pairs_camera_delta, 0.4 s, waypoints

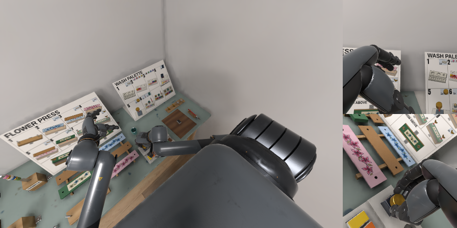R -159 190 702, -1 61 79, -92 -31 23, 19, tips 16 29 123, 25 65 124, 6 66 124, -13 42 57. L -306 28 561, 24 -18 95, 79 60 -8, 96, tips 17 13 122, 29 -106 123, 6 -107 125, -18 -107 121. Base. Camera 1535, 0 -61 -79

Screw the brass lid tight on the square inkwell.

R: position x=-1 y=+0 z=+1 rotation rx=+0.9 ry=+24.7 rz=+31.7 grip=-15 thumb thumb_x=+1 thumb_y=+10 thumb_z=-3 index index_x=+0 index_y=-4 index_z=-1 middle middle_x=+0 middle_y=-6 middle_z=-2 ring ring_x=+0 ring_y=+1 ring_z=-1 | L: position x=+0 y=+0 z=+0 rotation rx=+0.0 ry=-0.1 rz=+0.0 | base forward=+0 left=+0 turn_left=+0.0
